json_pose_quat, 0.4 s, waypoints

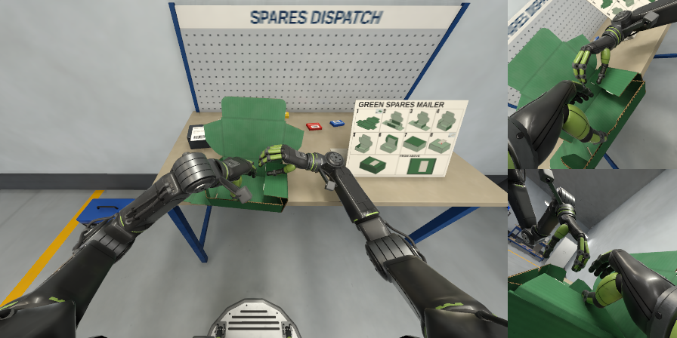R 515 -42 121, 3 85 -53, 2 53 85, 39, tips 15 20 124, 21 75 125, 4 74 125, -12 75 122, -27 77 109. L 441 31 120, 17 -8 -98, -83 53 -18, 80, tips 15 0 124, 21 -94 126, 4 -95 126, -12 -95 122, -27 -94 107. Base. Head 0 45. Camera 104 0 532, 70 0 -71, 0 -100 0
{"right": {"position": [0.515, -0.042, 0.121], "rotation": [0.009, 0.015, 0.874, 0.485], "gripper": 0.039, "thumb": [0.015, 0.020, 0.124], "index": [0.021, 0.075, 0.125], "middle": [0.004, 0.074, 0.125], "ring": [-0.012, 0.075, 0.122], "little": [-0.027, 0.077, 0.109]}, "left": {"position": [0.441, 0.031, 0.120], "rotation": [0.053, -0.477, 0.874, -0.076], "gripper": 0.080, "thumb": [0.015, 0.000, 0.124], "index": [0.021, -0.094, 0.126], "middle": [0.004, -0.095, 0.126], "ring": [-0.012, -0.095, 0.122], "little": [-0.027, -0.094, 0.107]}, "base": [0.000, 0.000, 0.000], "head": [-0.001, 0.787]}

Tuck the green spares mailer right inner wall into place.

{"right": {"position": [0.515, -0.043, 0.119], "rotation": [0.008, 0.015, 0.874, 0.485], "gripper": 0.047, "thumb": [0.015, 0.012, 0.124], "middle": [0.004, 0.075, 0.125], "little": [-0.027, 0.076, 0.109]}, "left": {"position": [0.421, -0.039, 0.120], "rotation": [0.111, -0.530, 0.825, -0.161], "thumb": [0.015, 0.001, 0.124], "index": [0.021, -0.095, 0.126], "ring": [-0.012, -0.094, 0.122], "little": [-0.028, -0.096, 0.106]}, "head": [-0.014, 0.789]}
